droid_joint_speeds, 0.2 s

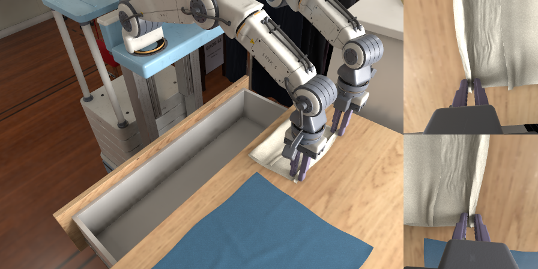R joints 3 64 56 0 60 -93, 862 -212 194, 1 0 -100, 100 1 1, 12. L joints -18 74 34 0 72 -72, 862 -8 194, 0 0 -100, -100 0 0, 10. Torso joints 804. Camera 1068 -703 842, -53 48 -70, 72 69 -7

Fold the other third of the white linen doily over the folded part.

[0.00, -0.07, 0.16, 0.00, -0.09, 0.00, 0.92, -0.01, -0.16, 0.34, 0.00, -0.19, 0.01, 0.91, -0.001]
